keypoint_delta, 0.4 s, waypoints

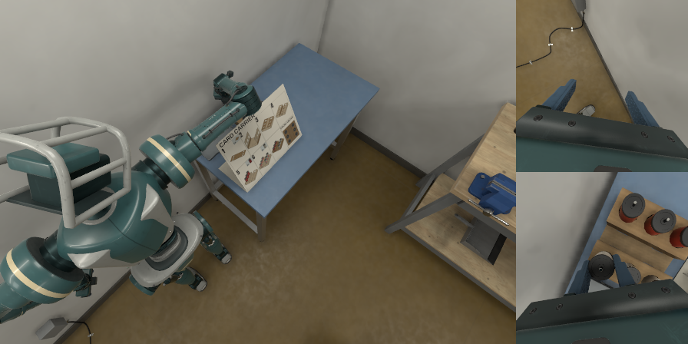R -165 1031 886, 1 95 32, 100 1 -6, 39. L -819 1308 41, -34 94 0, -14 -5 99, 90. Base. Camera 1975, -1 90 43, 100 2 0

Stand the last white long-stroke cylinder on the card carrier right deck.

R500529499506501500494500500 L500500500 B500500500
